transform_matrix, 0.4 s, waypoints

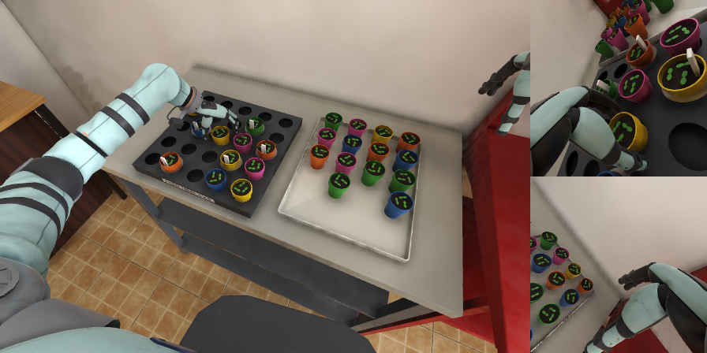R 505 -243 288, 0 0 -100, 100 0 0, 81, tips 13 -10 103, 18 89 104, 3 89 105. L 557 280 58, 0 0 -100, -58 82 0, 68, tips 13 2 104, 18 -80 105, 3 -79 105. Base. Head 15 50. Camera 106 20 551, 56 17 -81, 26 -97 -2
right matrix: 0.001 1.000 -0.002 0.505 1.000 -0.001 0.002 -0.243 0.002 -0.002 -1.000 0.288; gripper: 0.081; thumb: 0.013 -0.010 0.103; index: 0.018 0.089 0.104; middle: 0.003 0.089 0.105
left matrix: -0.818 -0.576 0.001 0.557 -0.576 0.818 -0.003 0.280 0.001 -0.003 -1.000 0.058; gripper: 0.068; thumb: 0.013 0.002 0.104; index: 0.018 -0.080 0.105; middle: 0.003 -0.079 0.105
base: 0.000 0.000 0.000
head: 0.264 0.874

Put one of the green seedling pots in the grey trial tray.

right matrix: 0.001 1.000 -0.001 0.505 1.000 -0.001 0.002 -0.243 0.002 -0.001 -1.000 0.288
left matrix: -0.817 -0.576 0.001 0.554 -0.576 0.817 -0.003 0.272 0.001 -0.003 -1.000 0.109; thumb: 0.013 0.001 0.104
